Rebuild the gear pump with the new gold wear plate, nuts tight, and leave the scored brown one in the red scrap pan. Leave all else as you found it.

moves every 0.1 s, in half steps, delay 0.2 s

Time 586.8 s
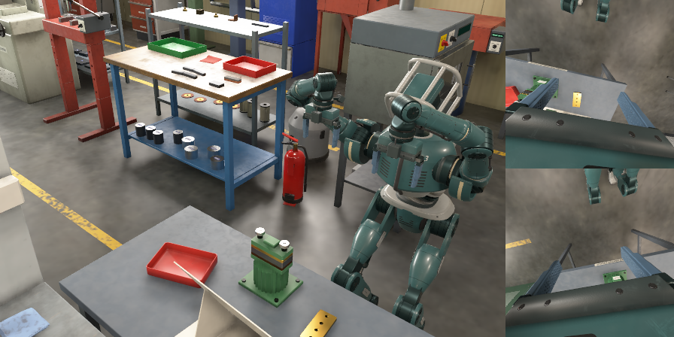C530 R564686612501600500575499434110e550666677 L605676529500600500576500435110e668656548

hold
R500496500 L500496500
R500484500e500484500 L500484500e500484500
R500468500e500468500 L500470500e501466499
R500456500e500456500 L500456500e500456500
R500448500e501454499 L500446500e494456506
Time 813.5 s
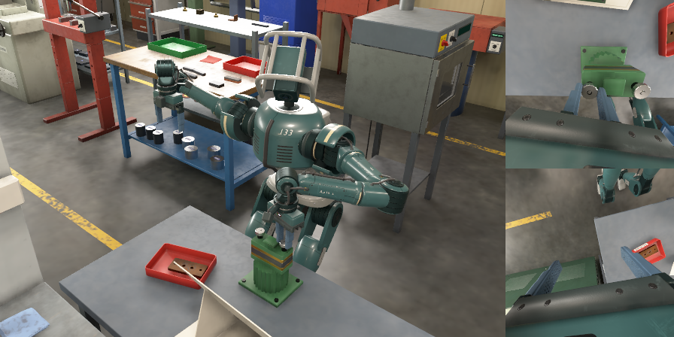C530 R429681634501600500575499433110e425661701 L526723514500600500439500579029e600682516

hold
hold
L500500500500492500500
L500500500500456500500
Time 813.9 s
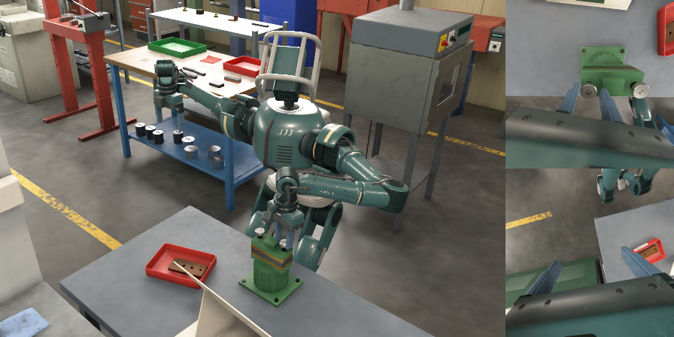C530 R429681634501600500575499433110e425661701 L526723514499600500440500580038e600682516

L500500500500418500500
L500500500501394498500
L500500500501384498500e500492500
L500500500500380500500
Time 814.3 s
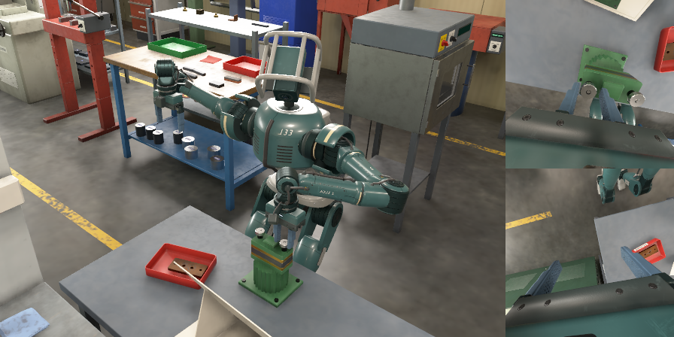C530 R429681634501600500575499433110e425661701 L526723514499600500418499557038e600682516

L500500500498378501500
L500500500500378500500
L500500500500378500500
L500500500502380499500e498494501
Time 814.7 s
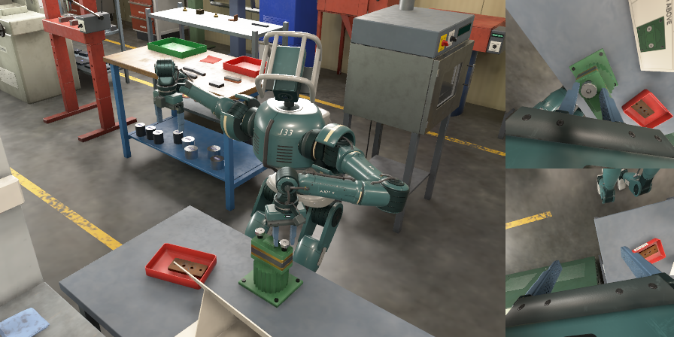C530 R429681634501600500575499433110e425661701 L526723514499600500403499474038e600681516

L500500500502380499500
L500500500500380500500
L500500500499380498500
L500500500499378498500e500494500
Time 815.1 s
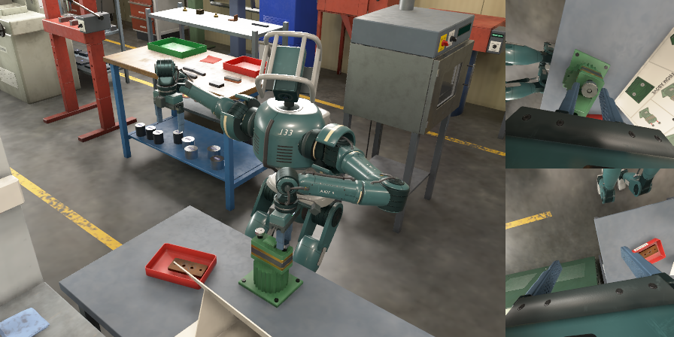C530 R429681634501600500575499433110e425661701 L526723514499600500460500408038e600680516

L500500500500380500500
L500500500500378500500
L500500500500378500500e504496501
L500500500500378500500
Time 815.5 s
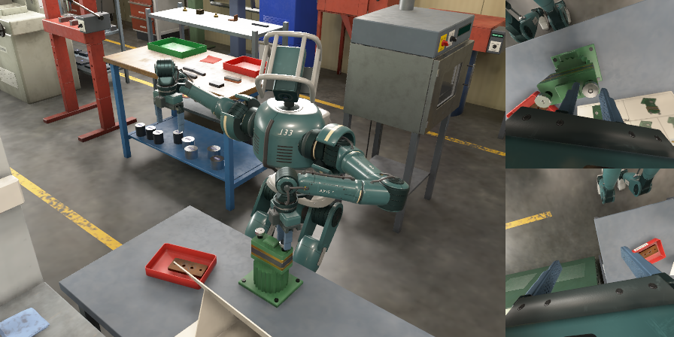C530 R429681634501600500575499433110e425661701 L526723514500600500546500411038e600680516

L500500500500380500500
L500500500500380500500
L500500500500380500500e502492501
L500500500500380500500
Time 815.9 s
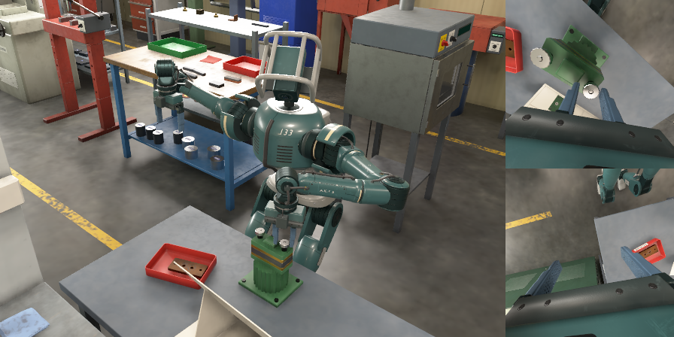C530 R429681634501600500575499433110e425661701 L526723514500600500598500481038e600679516

L500498500500380500500
L500500500500386500500
L500500500500400500462
L500500500500440500500e502494501
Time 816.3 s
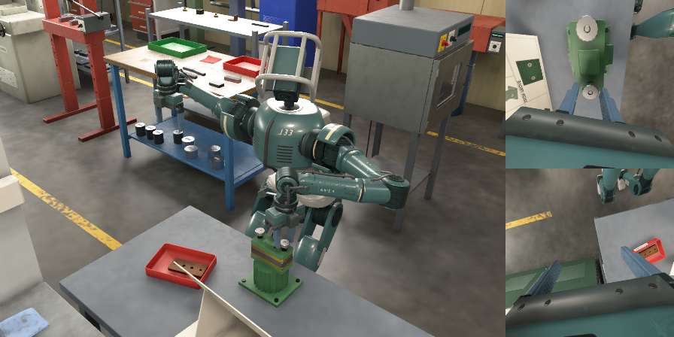C530 R429681634501600500575499433110e425661701 L526723514500600500577500564038e600678516

L500500500500478500500
hold
L500500500500508500500
L500500500500544500500
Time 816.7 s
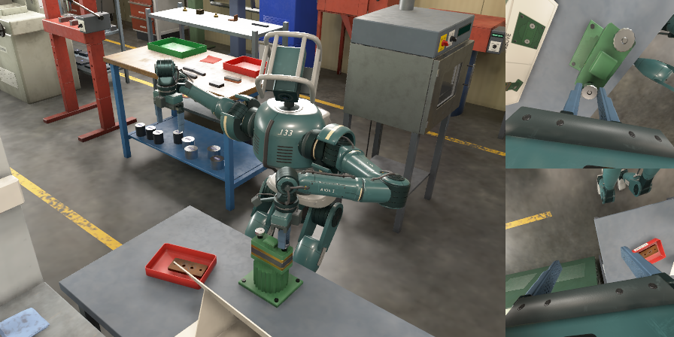C530 R429681634501600500575499433110e425661701 L526723514500600500538500592029e601678517

L500500500500582500500
L499500498500606500500
L499500498501614502500e500502500
L499500498501618502500
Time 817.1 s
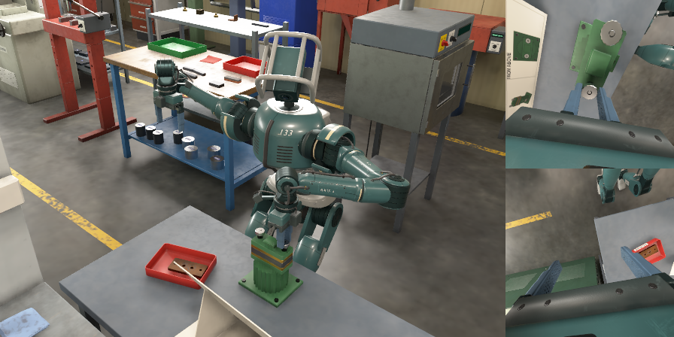C530 R429681634501600500575499433110e425661701 L526723514500600500565500576029e600678516

L498500499500622500500
L497500497498622501500e502502499
L497500497501620502500
L495500497501620502500
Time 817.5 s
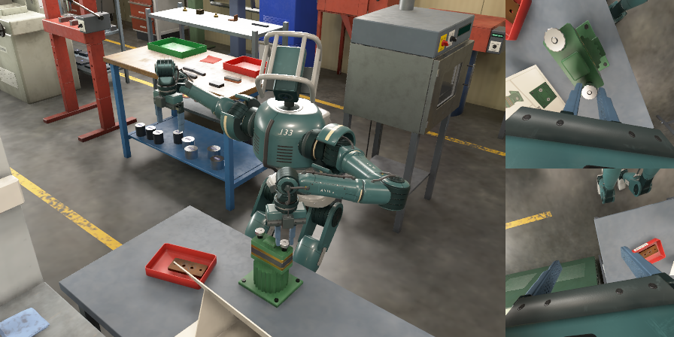C530 R429681634501600500575499433110e425661701 L527723514500600501600500499029e600679516

L495500497501622502500e500498500
L495500497499622504500
L493500498501620504500
L494500500501622502500
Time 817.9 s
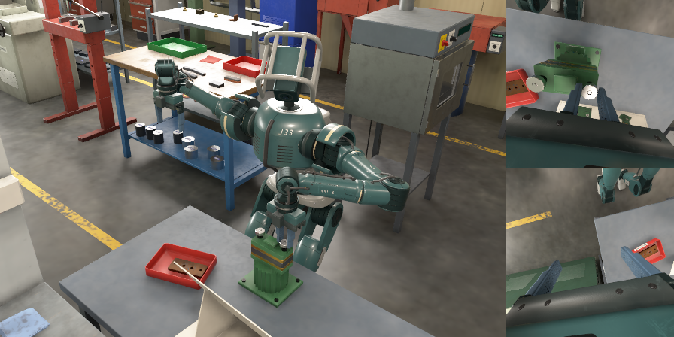C530 R429681634501600500575499433110e425661701 L527723514501600500562500422029e600679516

L494500500501622502500
L492500500502622501500e502498499
L492500502502622501500
L492500502502620501500
